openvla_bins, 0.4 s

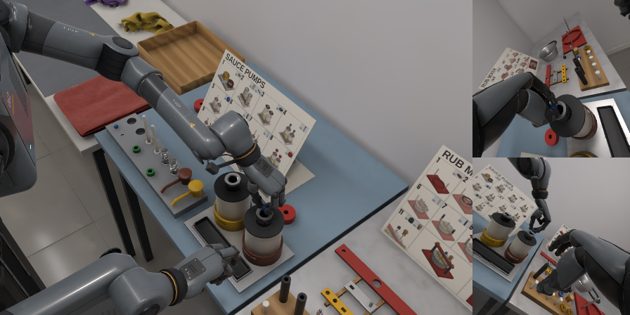R -44 238 941, 29 45 85, 71 -69 12, 70, tips 17 3 124, 27 90 125, 6 90 125, -13 40 67. L 70 118 1113, 0 68 74, -87 -37 34, 6, tips 17 -33 123, 24 -58 124, 6 -53 124, -14 -43 57. Base. Camera 1967, 0 -68 -74

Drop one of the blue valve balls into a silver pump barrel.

128 128 128 128 128 128 187 128 128 128 128 128 128 128 128 128 128 128 128 128 131 131 128 128 128 0 128 128 128 128 128 128 128 128 128 128 128 128 128 128 128
